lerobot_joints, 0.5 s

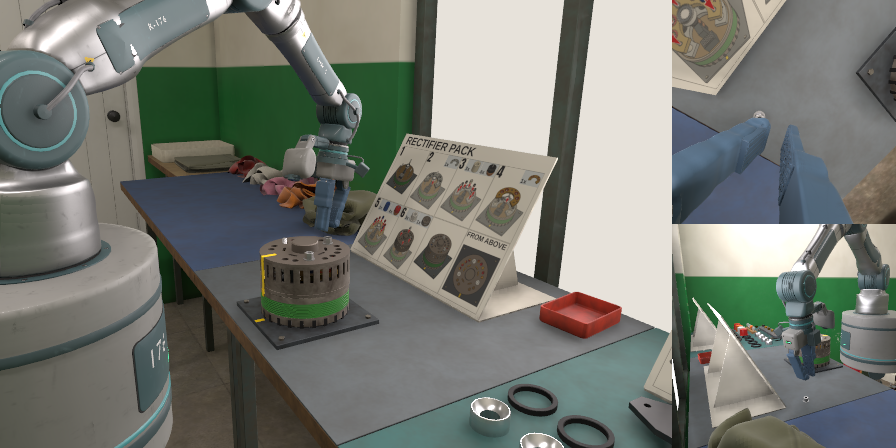R joints -50 57 74 1 61 -86, 420 480 82, -15 -16 -98, -68 -70 22, 17. Torso joints 255. Camera 328 -631 399, 10 96 -27, 99 -11 0
{"j1.pos": -50.5, "j2.pos": 57.4, "j3.pos": 74.4, "j4.pos": 1.2, "j5.pos": 60.8, "j6.pos": -86.4, "grip.pos": 18, "t1.pos": 255.0}

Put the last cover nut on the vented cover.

{"j1.pos": -51.0, "j2.pos": 58.5, "j3.pos": 73.1, "j4.pos": 0.4, "j5.pos": 61.0, "j6.pos": -89.3, "grip.pos": 19, "t1.pos": 255.0}
